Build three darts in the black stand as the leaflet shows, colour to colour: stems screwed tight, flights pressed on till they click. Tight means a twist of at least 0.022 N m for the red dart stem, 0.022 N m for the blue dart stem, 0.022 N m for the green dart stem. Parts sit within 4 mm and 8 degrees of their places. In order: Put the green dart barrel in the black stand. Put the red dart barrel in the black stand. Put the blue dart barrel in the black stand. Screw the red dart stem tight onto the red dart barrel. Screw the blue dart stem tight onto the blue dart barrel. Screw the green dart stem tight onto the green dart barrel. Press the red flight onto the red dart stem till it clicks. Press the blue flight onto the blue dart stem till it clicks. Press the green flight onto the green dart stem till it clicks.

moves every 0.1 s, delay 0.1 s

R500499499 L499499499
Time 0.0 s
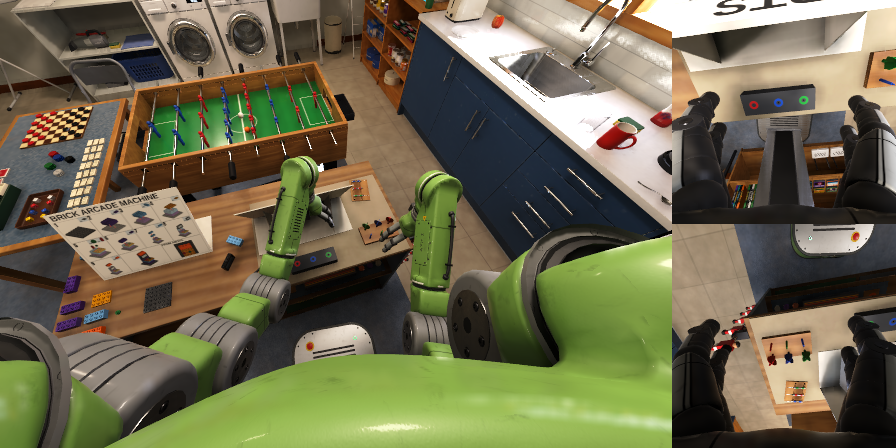C560 R556660327500600500401500484126t518426647i518574647m482574647r482426647e546623255 L477668348500600500599500516126t518574647i518426647m482426647r482574647e459632278

B500498504
B498492513
B497483527
B496474540
L504499498 B495467553
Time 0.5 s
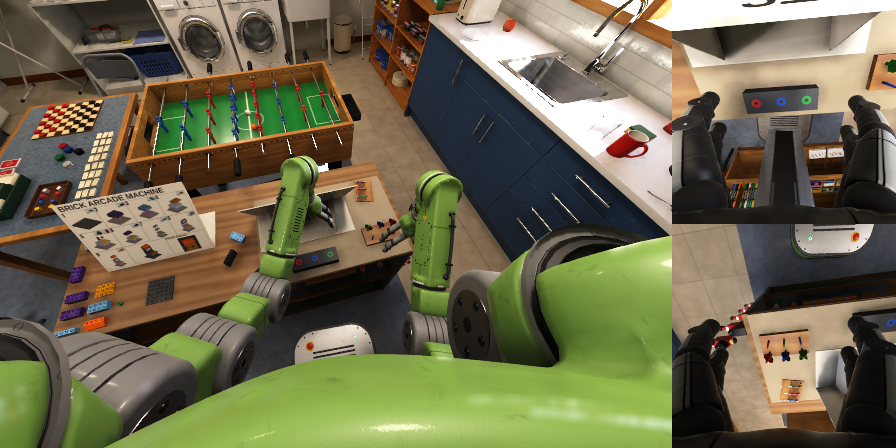C560 R556659327500600500401500484126t518426647i518574647m482574647r482426647e547623255 L478668348500600500599500516126t518574647i518426647m482426647r482574647e460632278

R504501499 B494460563
B494455571
B494452576
B494451579
B494450580
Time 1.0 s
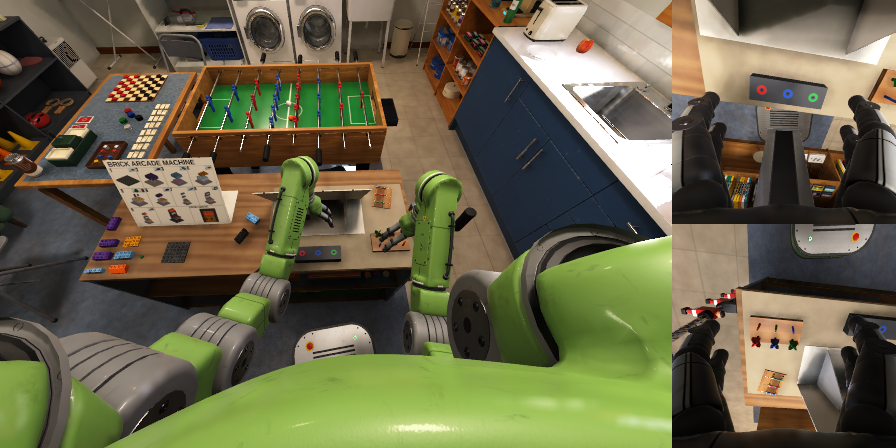C560 R555660328500600500401500484126t518426647i518574647m482574647r482426647e544623255 L477668348500600500599500516126t518574647i518426647m482426647r482574647e457632280

B494451577
B494455572
B494460565
B495466555
B495472544
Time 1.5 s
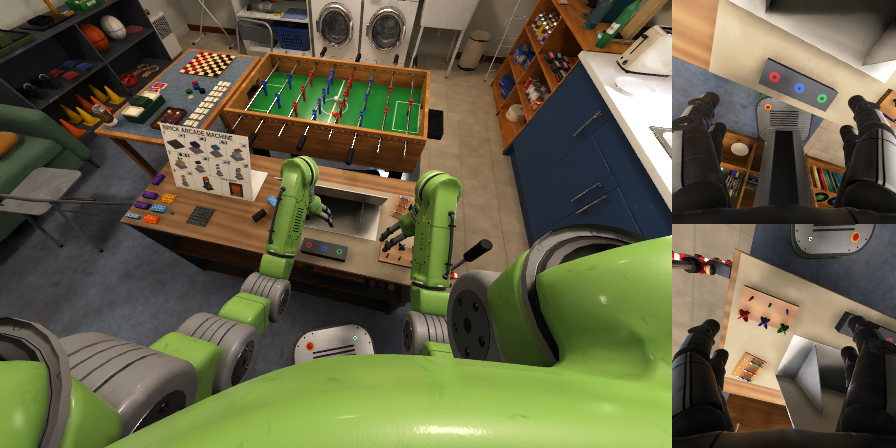C560 R555660327500600500401500484126t518426647i518574647m482574647r482426647e544623255 L476668348500600500599500516126t518574647i518426647m482426647r482574647e457632279

B496480531
B498489517
hold
hold
hold
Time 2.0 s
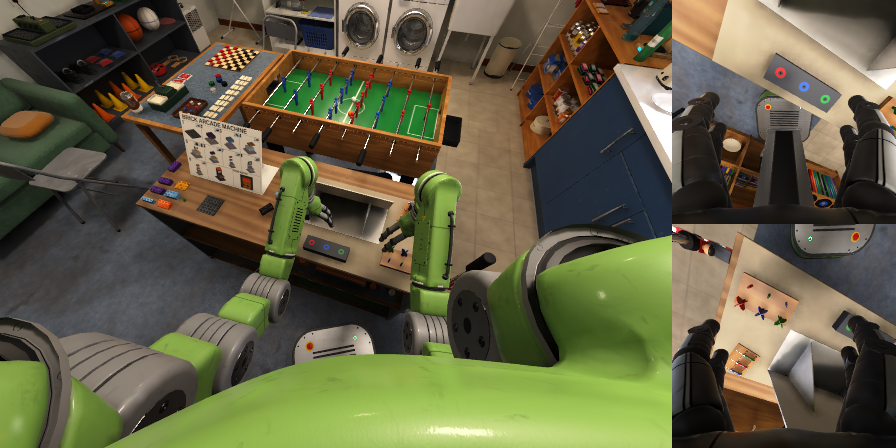C560 R555660327500600500401500484126t518426647i518574647m482574647r482426647e545623255 L476668348500600500599500516126t518574647i518426647m482426647r482574647e458632278

hold
hold
hold
R501501499 L501501499
R499506499e500507501 L499506499e500507501
